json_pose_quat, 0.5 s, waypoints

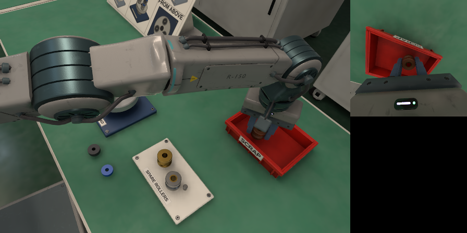R 767 -224 39, 9 0 -100, -57 82 -5, 33. Base. Camera 398 -412 528, 33 51 -79, 87 -48 5
{"arm": {"position": [0.767, -0.224, 0.039], "rotation": [0.043, -0.301, 0.953, -0.011], "gripper": 0.033}, "base": [0.000, 0.000, 0.000]}

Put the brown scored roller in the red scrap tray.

{"arm": {"position": [0.766, -0.224, 0.028], "gripper": 0.027}}
